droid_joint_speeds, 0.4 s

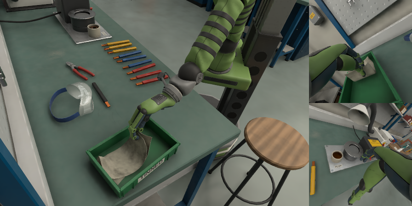R joints -48 37 -24 79 -28 45 42, 681 34 216, 0 0 -100, 100 0 0, 118, tips 15 -28 141, 23 110 144, 6 110 144. L joints 69 9 0 110 -28 -21 13, 342 860 73, 24 36 -90, -52 -74 -43, 3, tips 15 -35 146, 24 -51 144, 6 -54 144. Torso joints 398. Camera 251 1271 599, 9 -73 -68, -97 -20 9

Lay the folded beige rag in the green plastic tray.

[0.00, 0.00, 0.00, 0.00, 0.00, 0.00, 0.00, 0.00, 0.000, 0.000, 0.000, 0.000, 0.000, 0.000, 0.000, 0.000, 0.000, 0.00, -0.02, -0.05, 0.20, 0.05, -0.11, -0.09, 1.00, 0.000, 0.000, 0.000, 0.000, 0.000, 0.000, 0.000, 0.000, 0.000, 0.000]
